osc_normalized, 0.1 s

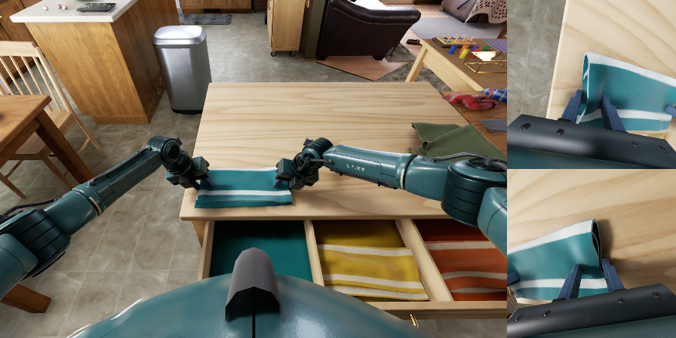R 581 -92 822, 26 30 -92, 1 -95 -31, 38. L 580 156 822, 21 -30 -93, 2 -95 31, 35. Base. Head 0 48. Camera 108 0 1421, 67 0 -74, 0 -100 0

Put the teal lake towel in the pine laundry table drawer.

[0.002, 0.006, -0.001, 0.004, 0.000, 0.000, 0.39, -0.001, -0.006, 0.000, 0.003, 0.004, 0.000, 0.43, 0.000, 0.000, 0.000, 0.000, 0.000]
